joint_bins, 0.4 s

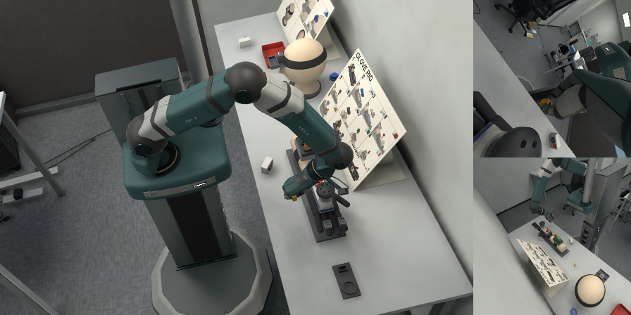R joints -74 52 95 75 154, 164 374 165, -29 -5 -95, 9 -100 3, 1, tips 15 36 124, 16 59 125, 7 45 62. Torso joints 758. Base. Camera 959 205 1383, -63 1 -78, 18 98 -13

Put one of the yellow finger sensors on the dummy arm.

130 123 114 146 128 0 128 128 128 128 128 128 128 128 128 128 128 128 128
